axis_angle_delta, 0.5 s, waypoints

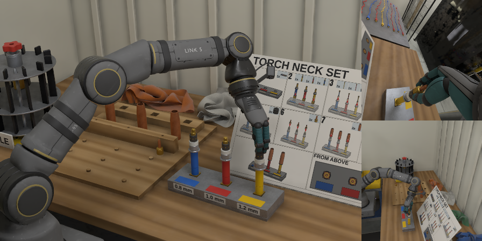R 448 -330 152, 4 -5 -100, -75 -66 0, 14, tips 12 25 105, 18 52 106, 4 51 105. Base. Camera -610 -789 792, 76 47 -45, 51 -86 -5

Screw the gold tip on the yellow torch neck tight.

position: -1.4 0.5 -0.2; rotation: -0.23 -0.45 0.86 47.1; gripper: 2.7; thumb: 0.1 -0.6 -0.1; index: 0.0 0.8 -0.1; middle: 0.0 0.8 0.0
base: 0.0 0.0 0.0
